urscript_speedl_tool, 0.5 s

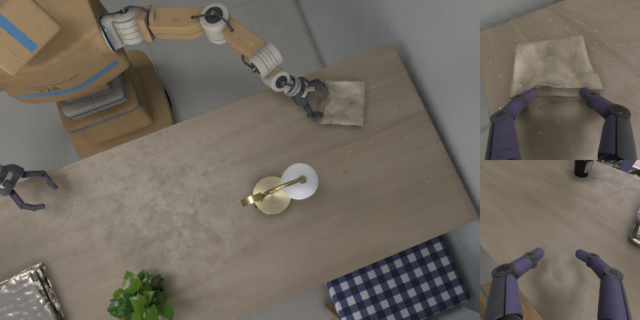R -592 1101 74, 62 70 -36, -51 0 -86, 50, tips 0 -33 146, 0 33 146. L 279 1168 396, 73 67 -10, -17 4 -98, 70, tips 0 40 146, 0 -47 147. Camera 1937, 0 99 17, 100 0 0

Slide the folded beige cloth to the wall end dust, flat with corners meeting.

speedl(in_tool([0.000, 0.001, 0.000, 0.00, 0.00, 0.00]), a=5) # right
rq_move(154) # right
set_thumb([0.000, 0.000, 0.000]) # right
set_index([0.000, 0.000, 0.000]) # right
speedl(in_tool([0.000, 0.003, -0.011, 0.31, -0.01, 0.01]), a=5) # left
rq_move(112) # left
set_thumb([0.000, 0.000, 0.000]) # left
set_index([0.000, 0.000, 0.000]) # left
